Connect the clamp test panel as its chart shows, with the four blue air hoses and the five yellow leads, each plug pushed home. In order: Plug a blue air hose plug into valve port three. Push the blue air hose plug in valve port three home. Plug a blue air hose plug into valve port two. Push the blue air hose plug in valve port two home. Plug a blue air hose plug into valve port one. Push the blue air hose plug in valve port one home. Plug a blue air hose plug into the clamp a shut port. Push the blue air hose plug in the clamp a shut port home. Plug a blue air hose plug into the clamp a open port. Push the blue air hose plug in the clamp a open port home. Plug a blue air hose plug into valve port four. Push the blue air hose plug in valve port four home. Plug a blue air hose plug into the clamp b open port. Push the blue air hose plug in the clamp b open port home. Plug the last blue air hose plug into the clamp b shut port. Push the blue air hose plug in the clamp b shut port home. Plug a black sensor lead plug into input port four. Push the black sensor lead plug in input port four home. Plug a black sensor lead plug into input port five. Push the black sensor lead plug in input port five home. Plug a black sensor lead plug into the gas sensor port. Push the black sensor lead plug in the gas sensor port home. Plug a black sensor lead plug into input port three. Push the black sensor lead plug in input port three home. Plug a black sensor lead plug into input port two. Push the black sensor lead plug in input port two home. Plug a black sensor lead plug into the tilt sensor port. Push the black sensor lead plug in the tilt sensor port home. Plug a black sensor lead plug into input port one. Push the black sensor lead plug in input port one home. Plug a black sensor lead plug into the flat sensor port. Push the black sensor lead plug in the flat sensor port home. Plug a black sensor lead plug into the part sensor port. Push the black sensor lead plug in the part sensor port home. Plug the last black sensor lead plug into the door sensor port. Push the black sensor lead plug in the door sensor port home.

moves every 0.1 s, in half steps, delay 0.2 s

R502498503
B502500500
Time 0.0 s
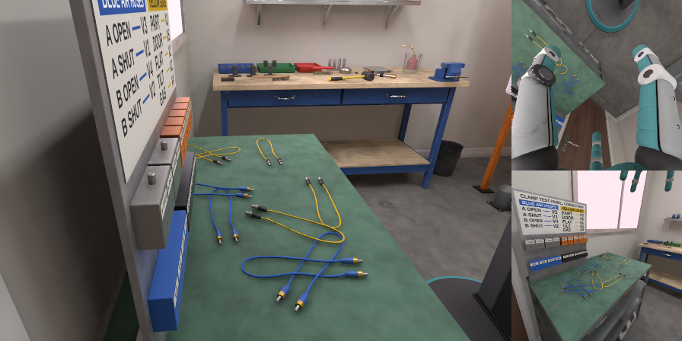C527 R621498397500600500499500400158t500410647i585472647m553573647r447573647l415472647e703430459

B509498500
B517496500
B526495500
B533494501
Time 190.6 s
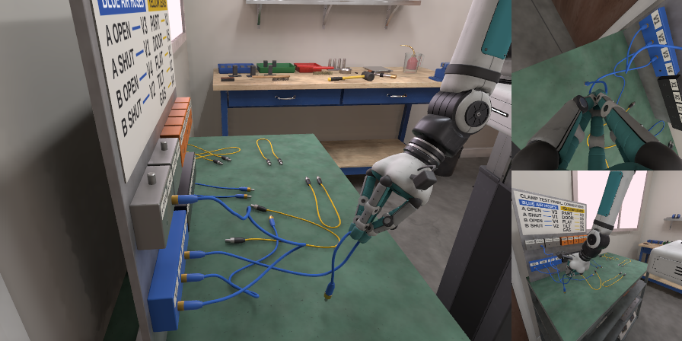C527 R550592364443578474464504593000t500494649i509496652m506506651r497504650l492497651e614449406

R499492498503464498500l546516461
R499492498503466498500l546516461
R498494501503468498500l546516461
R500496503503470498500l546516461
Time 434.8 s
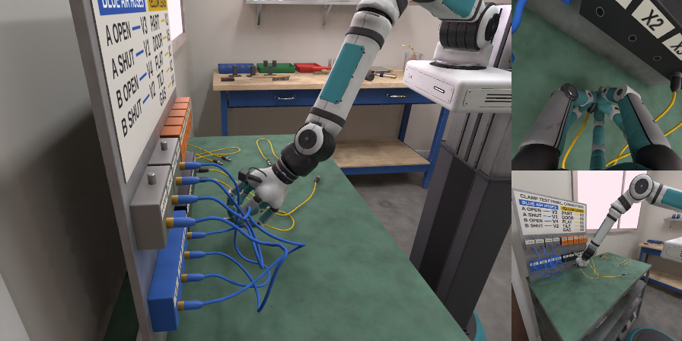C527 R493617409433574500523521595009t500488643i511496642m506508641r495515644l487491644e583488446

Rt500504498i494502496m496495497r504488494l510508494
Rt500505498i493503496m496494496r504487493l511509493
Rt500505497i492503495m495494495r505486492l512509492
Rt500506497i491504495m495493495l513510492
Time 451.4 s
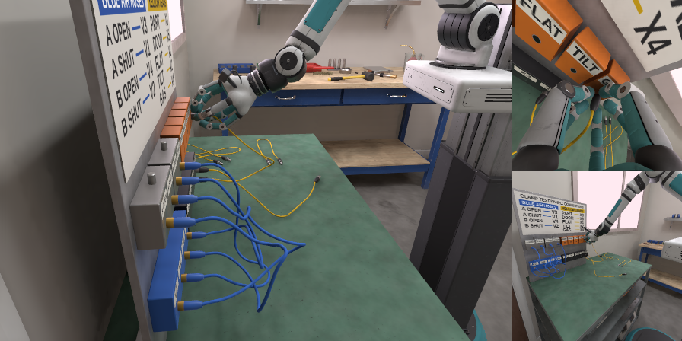C527 R469567449413549501504505600027t500479646i520493646m512517646r486519645l479493645e587460472

R512494503m503504500r498503500
hold
Ri502500500
R502498503
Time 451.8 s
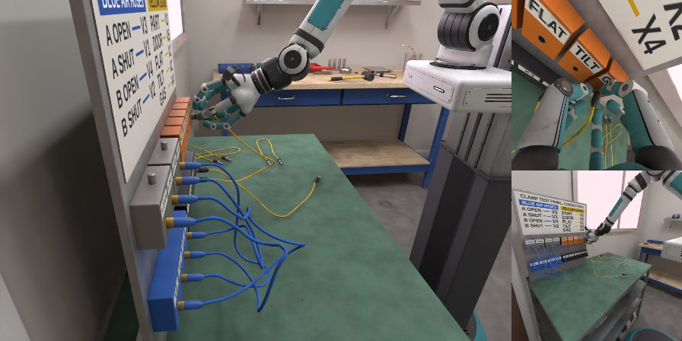C527 R471566449413548501504505600036t500474646i524492646m515520647r484522646l475492646e588458472

R505496503t500498500i502500500m501502500r499501500l498499500
R519484505t500494500i505498500m503504500r497504500l495498500
R539474508t500494500i506498500m503505500r497505500l495498500
R564474521502496499500m503504500
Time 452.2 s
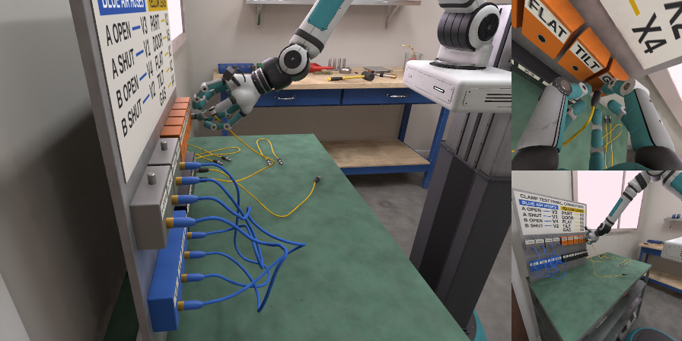C527 R471566449413549501504505600038t500473646i526492646m516522647r484522646l474492646e588458473

R584486539500490497500
R580506557501484494500r499501500
R566526565502476493500
R553536565502472493500
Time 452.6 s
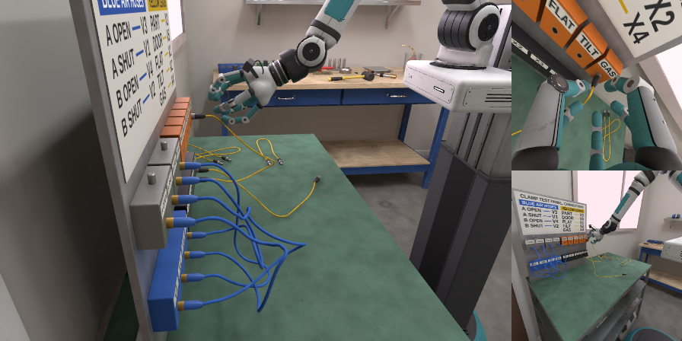C527 R484562453413549498501505600049t500467646i531490646m519527647r481526646l469490646e596450476

R548534561501472492500
R545532561501470492500
R545530561502468493500
R545532561503468490500
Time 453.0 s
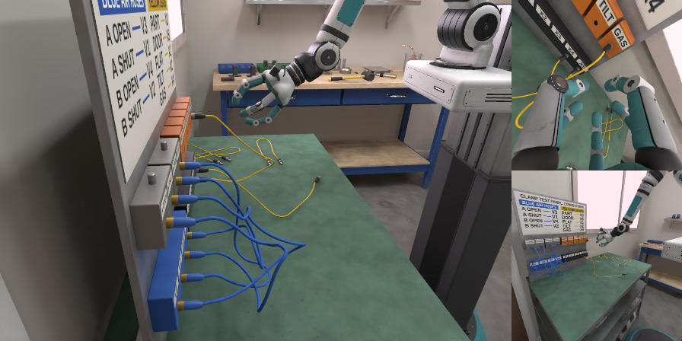C527 R496569466418554483482503598050t500467646i532490646m519527647r481527646l469490646e597446487

R543530558503466490500
R544532560503464490500
R545534561503464490500
R540532560503464490500
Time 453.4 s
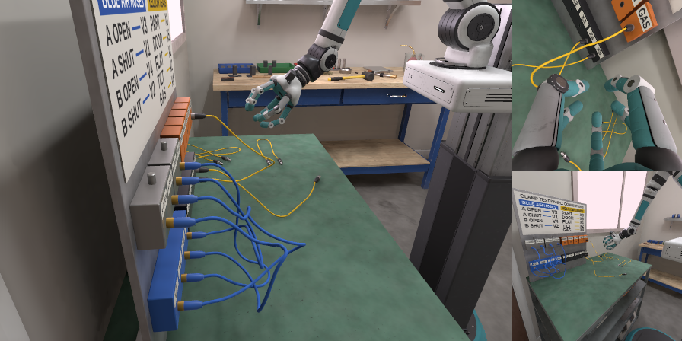C527 R506576478427559465459503591050t500467646i532490646m520527647r481527646l469490646e595447499

R534532560503464490500
R528534565503462490500
R523536568503462490500
R516538569504464489500
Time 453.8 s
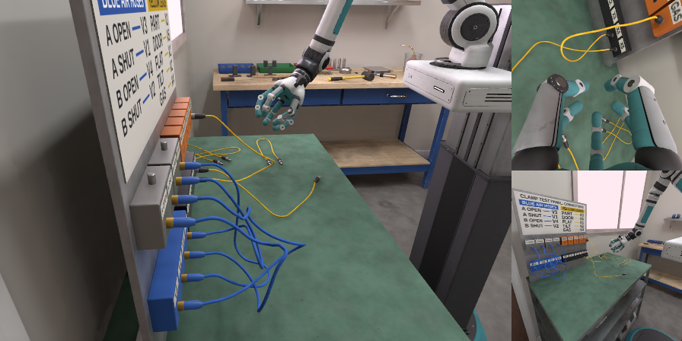C527 R515584491443565449437505577050t500467646i532490646m520527647r481527646l469490646e592451512

R510540568504464489500
R503542569503462490500
R499544570503462490500
R494548573504464489500
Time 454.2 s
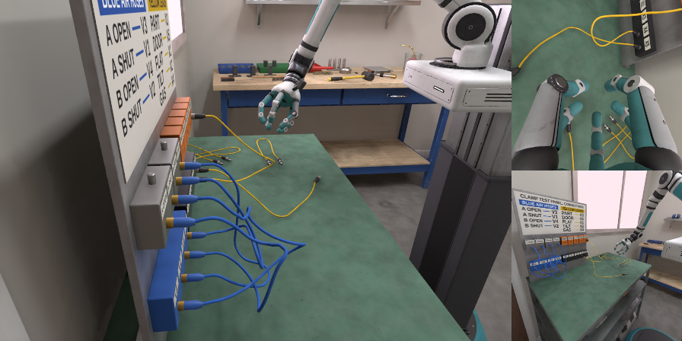C527 R518593505464569438419509557050t500467646i532490646m520527647r481527646l469490646e587460524

R491550576504464489500
R487552581504464492500
R484554584504466492500
R486552580504470492500
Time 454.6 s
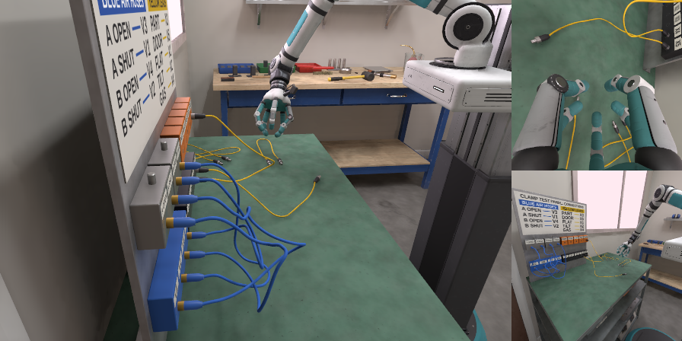C527 R517603521488572432407515533050t500467646i532490646m520527647r481527646l469490646e580477534

R489546567503476495500
R495528542503486498500
R500510516
hold
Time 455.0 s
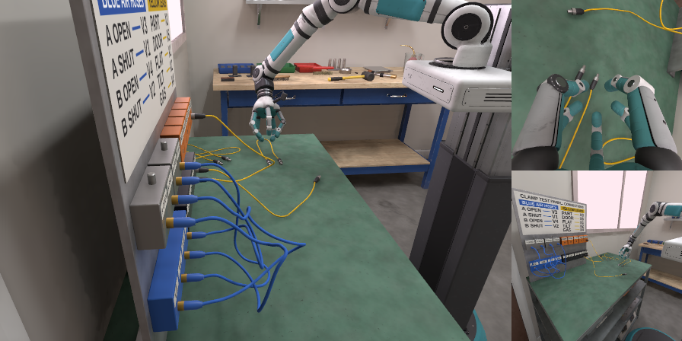C527 R515615539508574433403521511050t500467646i532490646m520527647r481527646l469490646e575500542

R500498497500500500500
hold
hold
hold
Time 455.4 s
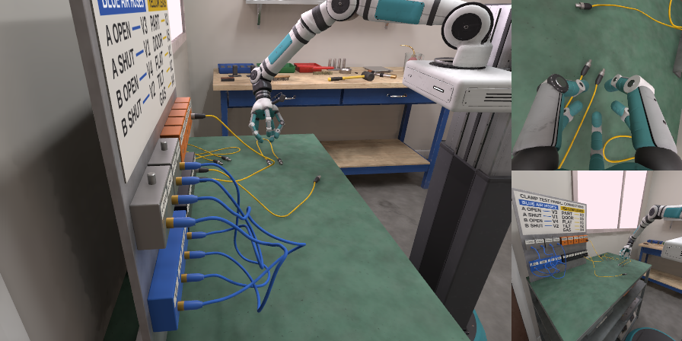C527 R515616541510574434403521509050t500467646i532490646m520527647r481527646l469490646e575504542

hold
hold
hold
R502498496
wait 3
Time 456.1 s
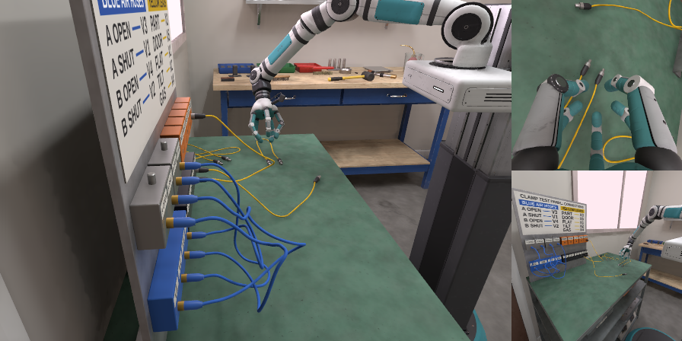C527 R514616541510574434403521509050t500467646i532490646m520527647r481527646l469490646e575504542

R504512469
R506526439
R504532431501498502500
R503528439
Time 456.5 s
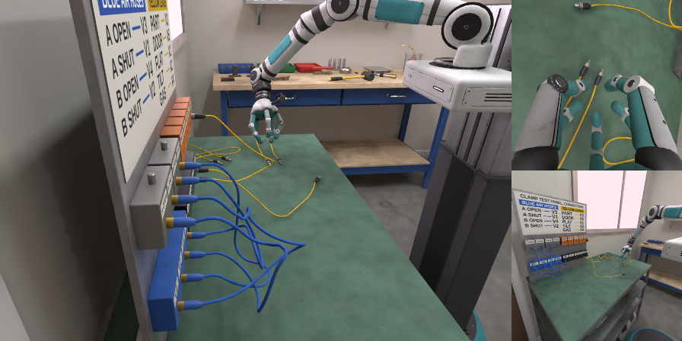C527 R514617538510574434403521509050t500467646i532490646m520527647r481527646l469490646e574503541

R503526452
R503526465
R503524478
R505522486t500501500i499500500m499498500r501499500l501500500
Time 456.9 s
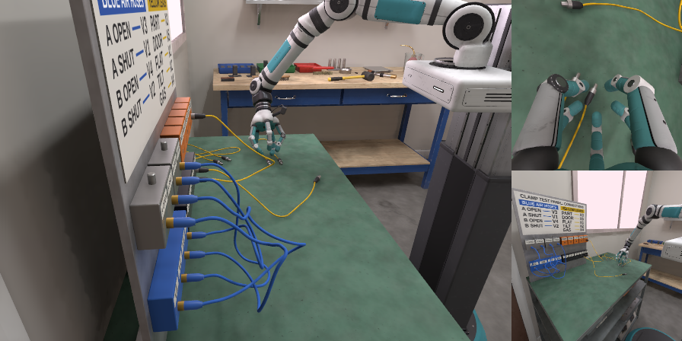C527 R515624525510575434402520508050t500467646i532490646m520527647r481527646l469490646e571503536

R503514495t500505500i495501500m497495500r503496500l504502500
R502508499t500508500i492503500m495493500r505493500l508503500
R503508498t500511500i490503500m493491499r505491500l509504500
R503508498t500511500i489504500m493490499r506490500l510504500
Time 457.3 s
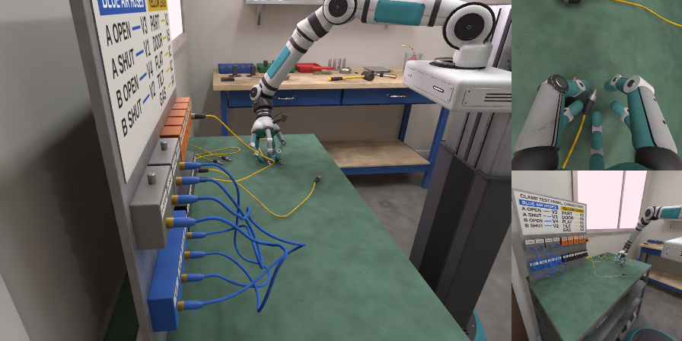C527 R515629522510575434402520508047t500468646i531490646m519526647r482526646l471489646e570506534

R503508498t500511500i488504500m493490500r506490501l510504501
Rt500507500i493502499m496495500r503494500l503502500
R503504498t500505496i491503494m495493495r503492495l507505495
R503502498t500512491i482506486m489485486r509483485l518509486
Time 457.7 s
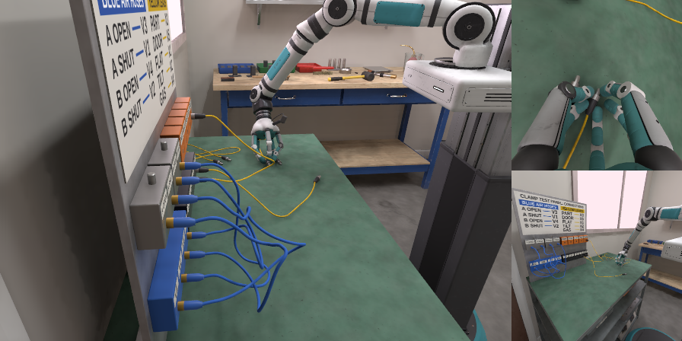C527 R515630522510575434402520508022t500481647i519494647m511515647r490517647l482492646e570507534

Rt500519485i474509478m483477477r515474476l528513477
R503494500t500520487i474509479m484478478r515472476l529515476
R503478500t500514491i480507485m488483485r512476482l523514482
R501458502i481507486m489483486
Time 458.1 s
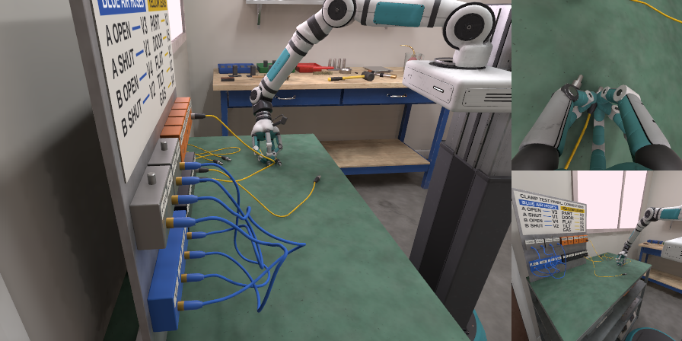C527 R515631521510575434402520508006t500490641i509497640m505507640r496514643l488491643e570508534

R503438500t500509494i485505490m492487490r509480486l518512487
R506428501t500505497i490503494m494491494r506485491l513510491
R503450500t500501500i495502498m498496498r503489495l508509495
R503482500r502489495l507508495
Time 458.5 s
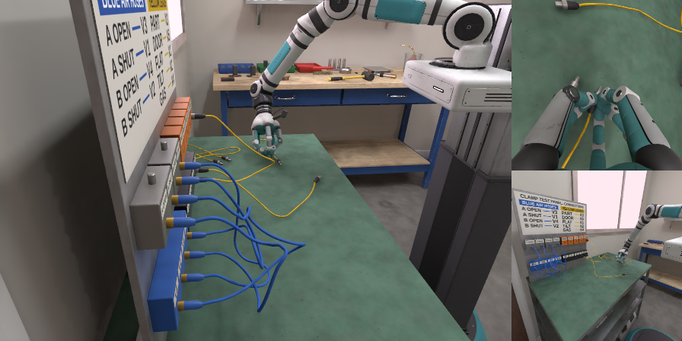C527 R515623522510575434402520508004t500491641i508497641m504507641r496513643l489491643e571500534

R502498499t500503498r503488493l509509494
Rt500506497i491503495m495493495r505486492l511509493
Ri490504494m495492494r505485491l513510492
Rt500507496i489504493m494491494r506484491l514510491
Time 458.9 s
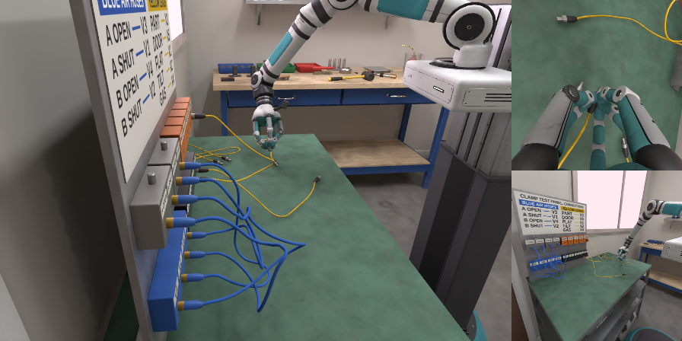C527 R516617522510575434402520508007t500489643i509497642m505507642r495514644l488491644e572495534

Rt500508496i488504493m493490493r507483490l515511490
Rt500509495i487505492m493489492r507482489l516511489
R503494488500504500500t500510494i486505491m492488491r508481488l517511488
R505486458500512500500i485505490m491487490r509480487l518512487
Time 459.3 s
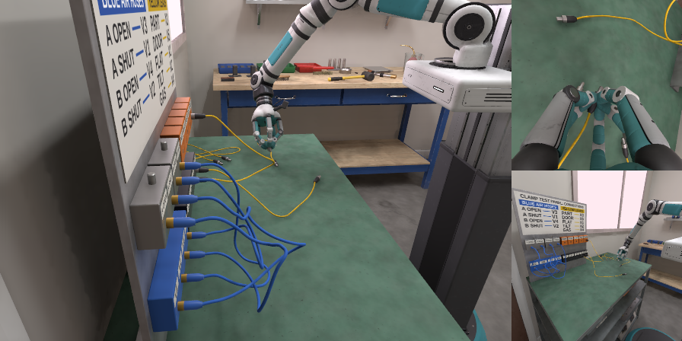C527 R516617522510574434402520508006t500490643i509497642m505507642r496514644l488491644e572495534

R510478429500522500500t500511493i484506489m491486489r510479486l519512486
R514472410500530500500t500512493i483506488m490486488r510478485l520513485
R516468404498538501500t500513492i482506487m489485487r511477483l521513484
R516468401498542501500t500509494i486505490m492488490r508481487l517511488
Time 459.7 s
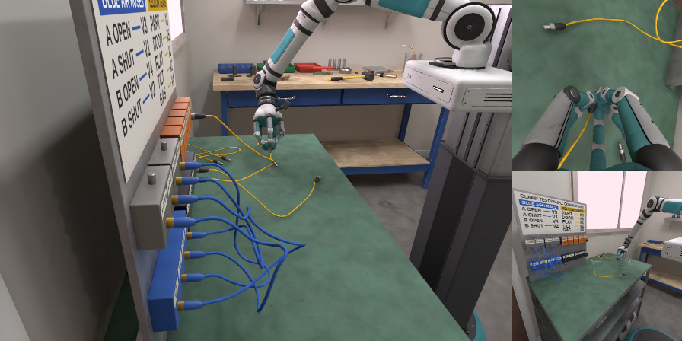C527 R516615513504574433404521517005t500491643i509497642m504506642r496514645l489491644e573489530

R514470405500544500500t500505497i491503495m495493495r505485492l512509493
R511474410500544500500t500501500i496501499m499497499r501490496l506508497
R509478414498544501500t500499500i499500500m500500501r499493497l503507498
R506480417498544501500t500501500i498501499m500499500r500492497l505507497
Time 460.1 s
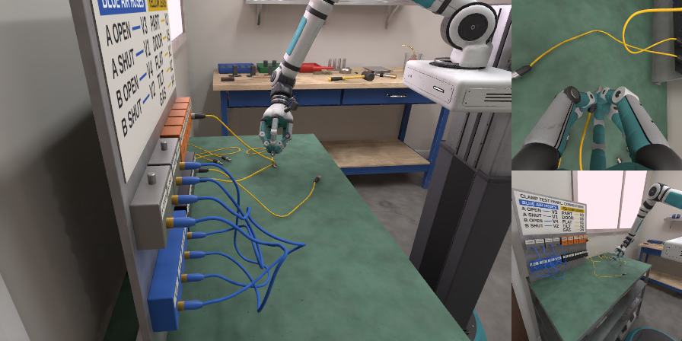C527 R518609492484574435413520545005t500491643i509497643m504507642r496514645l488491645e576473519

R503482419498542501500t500503498i495502497m498497498r502490495l507508495
R501486420500540500500t500505498i494503497m497495497r503488495l509508495
R502488425500540500500t500505497i492503496m496494496r504487494l510508494
R503488426498538501500t500506497i492503495m496494495r504486493l511508493
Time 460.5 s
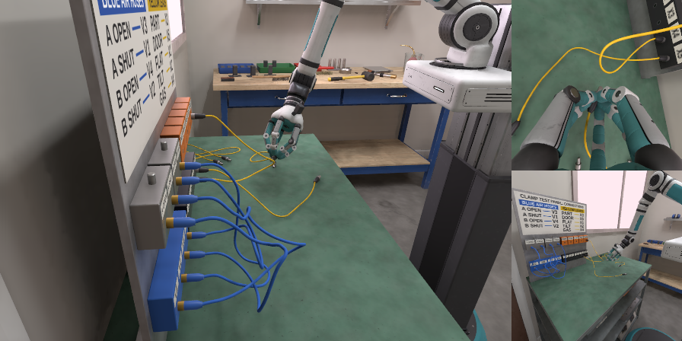C527 R519605474464574444432520571008t500489645i510496644m505508644r495515646l487491646e580463505

R503488429498536501500t500506496i490503494m495493495r505485492l512509492
R501492430498536501500t500507496i489504493m495492494r506484491l513509491
R498492433498536501500t500508496i489504493m494491494r506483490l514510491
R498490433500536500500t500508495i488504492m494490493r507483489l515510490
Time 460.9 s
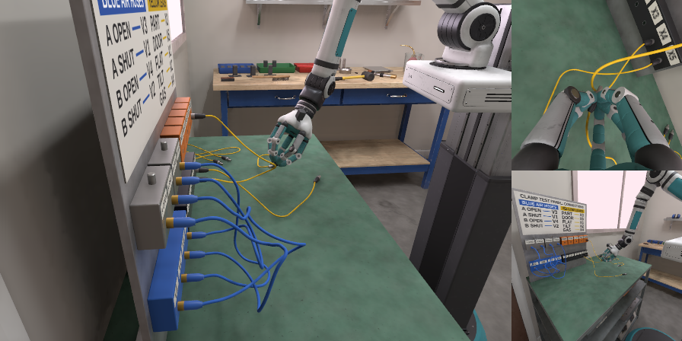C527 R519603457450574456455521587006t500490644i509497644m504507643r495514646l488491646e583459489

R494490431500534500500t500509494i486505491m493490492r507482488l516511489
R487490431500532500500t500506497i490503494m495493495r505485492l512509492
R478492436500532500500t500501499i496501498m499498499r501490496l506507496
R472494441498530501500t500501500i497501499m500499500r500491497l505507497
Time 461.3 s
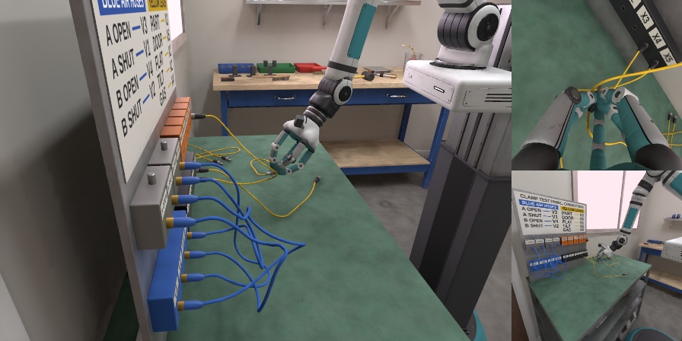C527 R518601442440574471479521595005t500491644i509497644m504506643r496514646l488491645e588459473

R461496447498528501500r501491496
R445496456500528500500t500503498i495502497m498497498r502489495l507507495
R430498466500524500500t500505497i493503496m497495497r503488494l509508494
R416504474500516500500i492503495m496494496r504487493l510508493
